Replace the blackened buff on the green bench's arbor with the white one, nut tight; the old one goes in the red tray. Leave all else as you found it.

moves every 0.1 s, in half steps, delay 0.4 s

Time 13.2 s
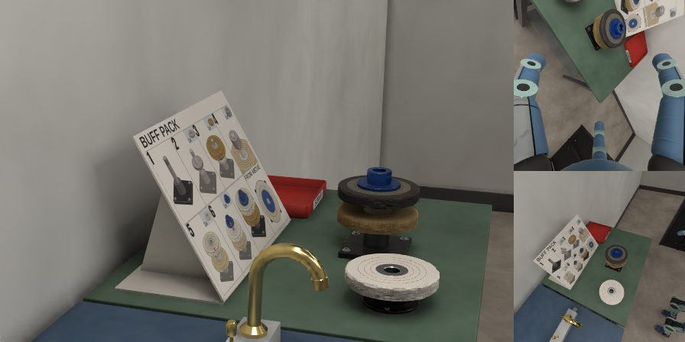C516 R636554606440576523484460590142t500418647i571541647m429541647e754484562

hold
B503499500
B511497500
B521493500
B532490500
B541487500
B549485500
B556483500
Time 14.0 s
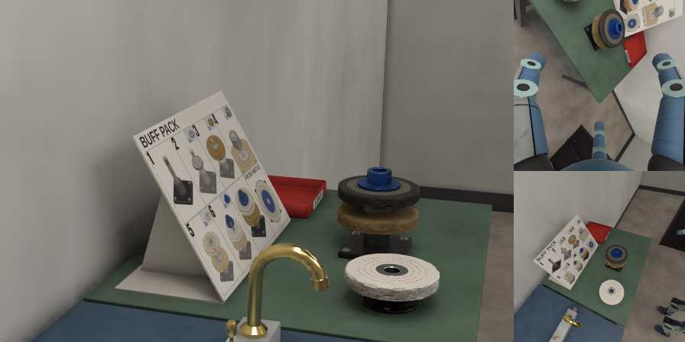C516 R634554607440576524484460590142t500418647i571541647m429541647e752484563

B560481500
B562480500
B563480499
B562481499
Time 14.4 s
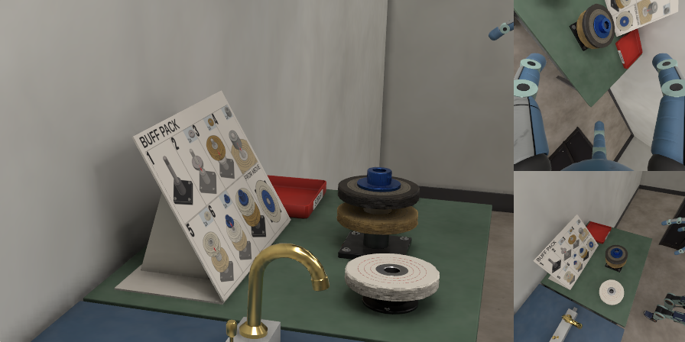C516 R620554622440576523484460590142t500418647i571541647m429541647e740484576

B560482500
B555483500
B547485500
B540487500
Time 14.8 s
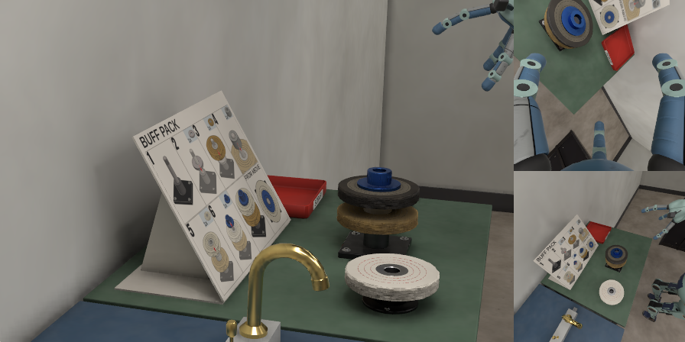C516 R599554643440576523484460590142t500418647i571541647m429541647e720484596

B531490500
B521493500
B511497500
hold
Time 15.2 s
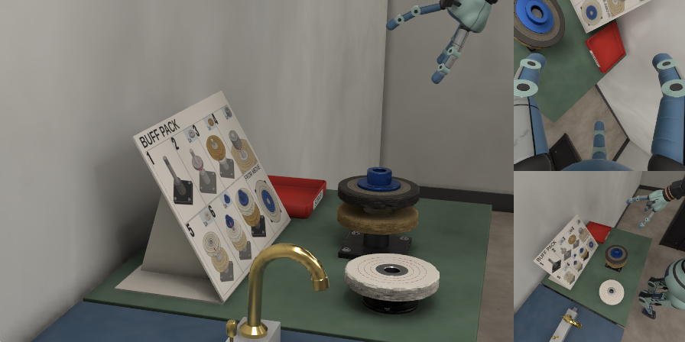C516 R582554660440576523484460590142t500418647i571541647m429541647e702484614

hold
hold
hold
hold
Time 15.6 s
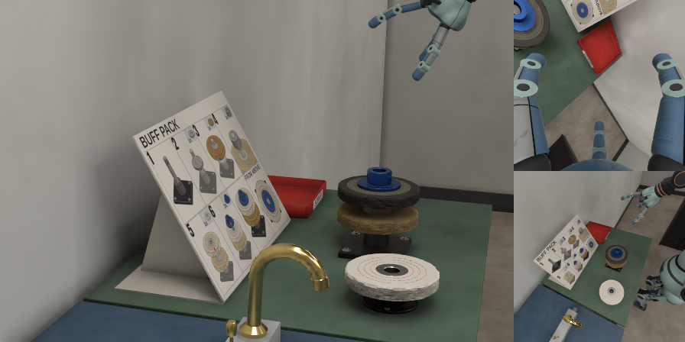C516 R576554666440577523484460590142t500418647i571541647m429541647e695484622

hold
hold
R489512488493502496500t500507500i494497500m506497500
R476524476484506489500t500512500i490494500m510494500
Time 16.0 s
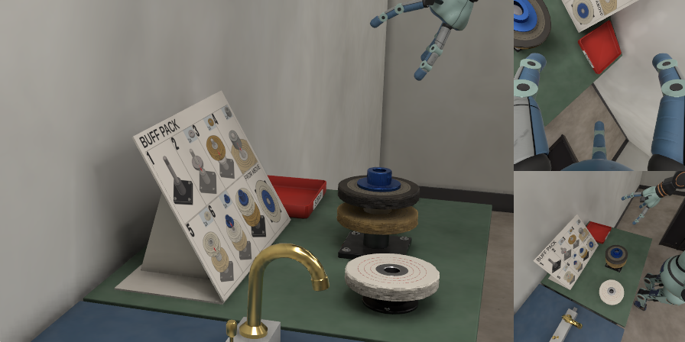C516 R577554666440576523484460590142t500418647i571541647m429541647e695484621

R466534467478508483500t500511500i490494500m510494500
R462542459475510480500t500509499i491495499m509495499
R463548451476512476500t500506500i491495500m509495500
R464552447476512474500t500505500i490495500m510495500
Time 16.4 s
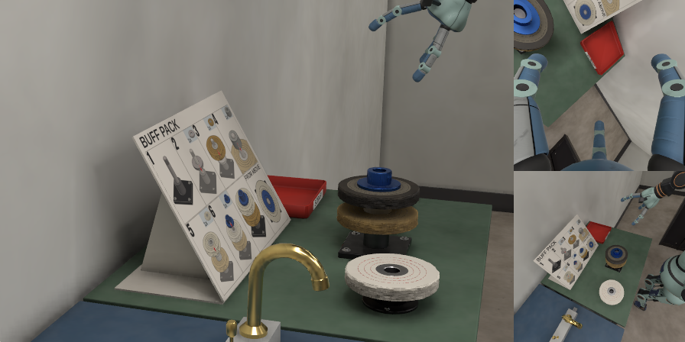C516 R575556664442579521484464592140t500422647i567539647m433539647e693484622

R467554444479514473500t500505500i490494500m510494500
R470554441481514471500t500507500i490494500m510494500
R473556436483516472500t500508500i490494500m510494500
R478556435486516471500t500508500i490494500m510494500
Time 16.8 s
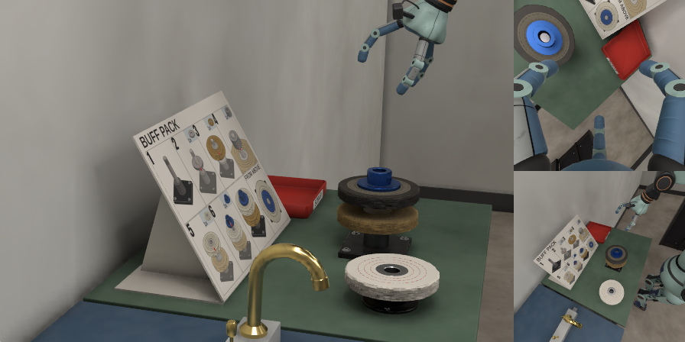C516 R568566654458590511488482598113t500434647i555532647m445532647e679481630

R483552438492516470500t500508500i491495500m509495500
R486548442494514473500t500508500i496497500m504497500
R492540452496512480500t500509500i496498500m504498500
R496530463498508485500t500511500
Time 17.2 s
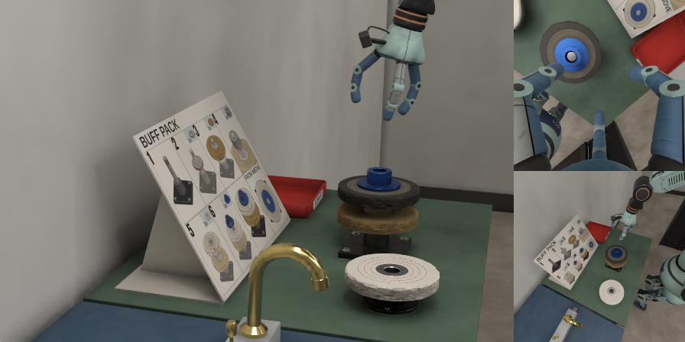C516 R562578640479598503498497600089t500442647i543525647m457525647e659482634

R500516479498504491500t500505499i491495498m509495498
Rt500504500i499499500m501499500
Rt500506499i493496498m507496498
R499500502500500500500t500502501i503502501m497502501
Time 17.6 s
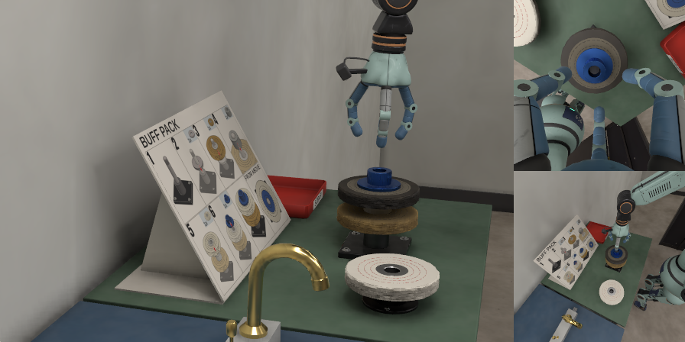C516 R560588628497600501508500600072t500452647i537521647m463521647e642486633

R500502500500502500500t500501500
R500508500500512500500
R499514502500522500500t500499500
R499520502500530500500
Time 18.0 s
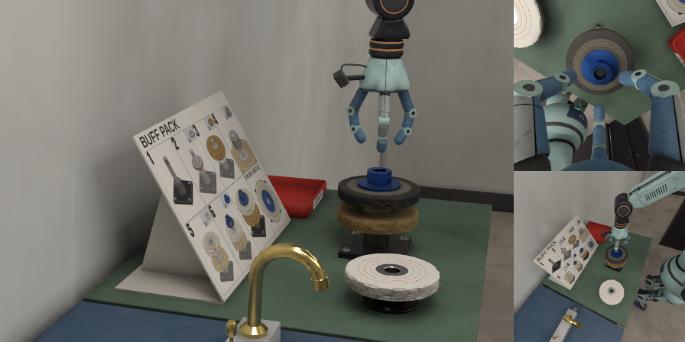C516 R560589627500600500509500600059t500460646i531518646m469518646e639487633

R500520500500532500500
R500520500500534500500
R500522500500534500500
R502522501500534500500
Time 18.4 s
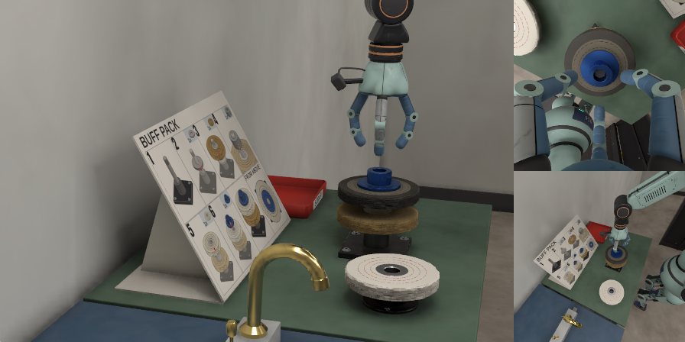C516 R560592627500600500520500598065t500459647i535520647m465520647e638487633

R502522501500534500500
R500522500499534502500
R498522499499534502500
R498520499500534500500
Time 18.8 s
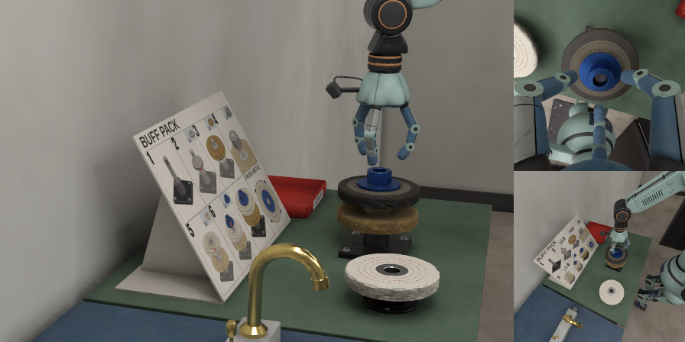C516 R560596627501600500545500589065t500459647i535520647m465520647e636488632

R500520500500532500500
R500520500500528500500
R500516500500522500500
R500508500500514500500
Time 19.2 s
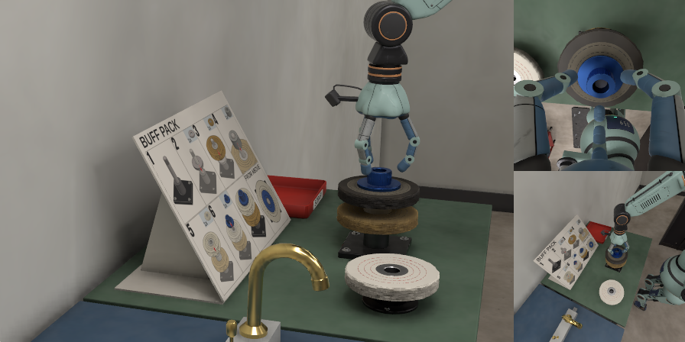C516 R560601627500600500566500575065t500459647i535520647m465520647e634489632

hold
hold
R504500501500496500500t500506500i495497500m505497500
Rt500512500i489494500m511494500
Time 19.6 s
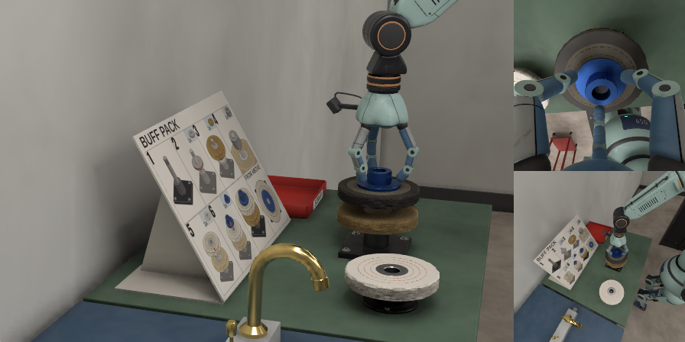C516 R560605627500600500580499560065t500459647i535520647m465520647e632490632

R503500503500494500500t500512500i489494500m511494500
R501500502500490500500t500512500i489494500m511494500
R500500500500484500500t500506498i492495497m508495497
R500500500500478500500t500514495i483490492m516490492
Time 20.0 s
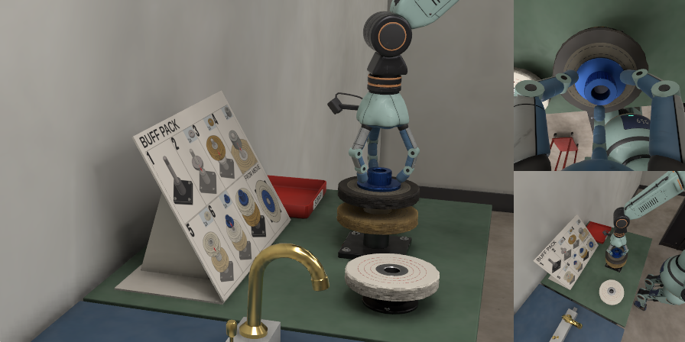C516 R561605627500600500580499560064t500460647i534520647m466520647e632490632

R500500500500464500500t500521490i474484485m526485485
R500498500500448500500t500521490i475484485
R501498498500426500500t500515494i482487491m519490491
R501498498500406500500
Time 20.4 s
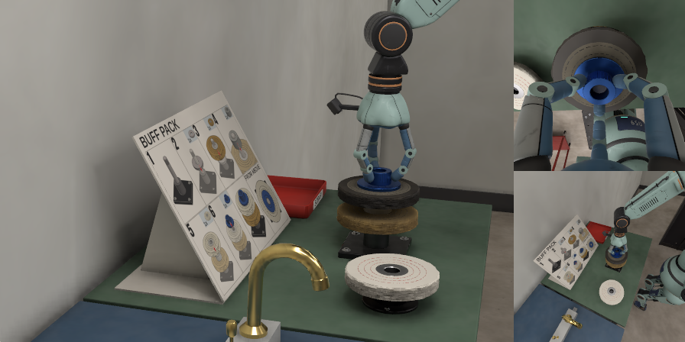C516 R561605627500600500573500568040t500472647i524515647m476514647e632490632

R500498500500398500500t500517493i479485488m521488489
R500498500500398500500t500520491i476484485m524486486
R501498498502398501500t500522490i473482483m527484484
R501498498502396501500
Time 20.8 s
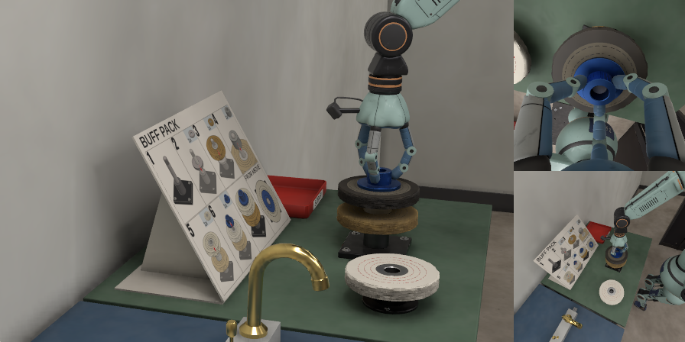C516 R561605627500600500535500594037t500473646i523515646m477513646e632490632

R501498498501394498500
R501498498501398498500
R501498498500396500500
R501498498500396500500
